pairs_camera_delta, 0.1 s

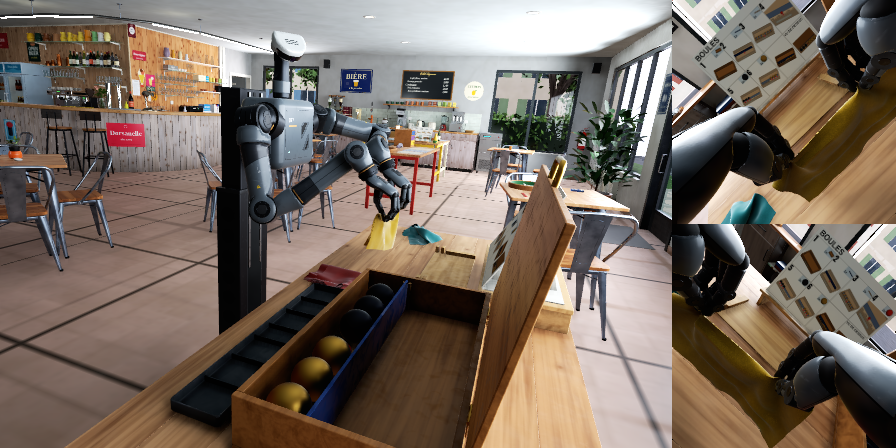R 155 -26 1366, -6 96 26, 97 12 -20, 0, tips 18 46 120, 25 60 125, 6 57 125, -13 52 121. L 213 -62 1506, -6 96 26, -84 -19 51, 0, tips 16 -50 119, 24 -55 124, 6 -54 123, -13 -50 121. Base. Camera 495, 6 -96 -26

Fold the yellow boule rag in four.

R: position x=+25 y=+0 z=-7 rotation rx=-0.1 ry=+0.1 rz=-0.3 thumb thumb_x=+4 thumb_y=+25 thumb_z=-14 index index_x=-2 index_y=-23 index_z=-10 middle middle_x=+0 middle_y=-12 middle_z=-6 ring ring_x=+0 ring_y=+0 ring_z=+0 | L: position x=+27 y=+1 z=-6 rotation rx=+0.0 ry=+0.0 rz=+0.1 thumb thumb_x=+5 thumb_y=-21 thumb_z=-12 index index_x=-2 index_y=+19 index_z=-9 middle middle_x=+0 middle_y=+9 middle_z=-4 ring ring_x=+0 ring_y=+0 ring_z=+0 | base forward=+0 left=+0 turn_left=+0.0
